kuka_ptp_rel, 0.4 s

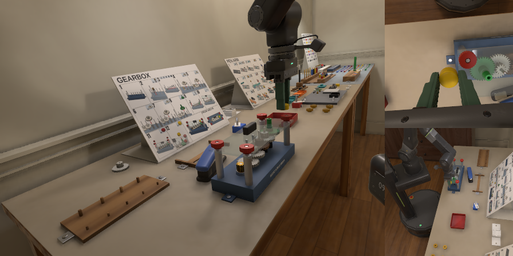R joints 48 30 104 0 46 -16, 278 -335 137, 0 1 -100, 53 84 1, 27. Torso joints 471. Base. Camera 437 336 287, 14 -95 -28, -99 -11 -12

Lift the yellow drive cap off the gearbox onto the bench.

PTP_REL {A1 7.07, A2 9.02, A3 -0.22, A4 -0.05, A5 -8.80, A6 -7.02}
GRIP(16.8)
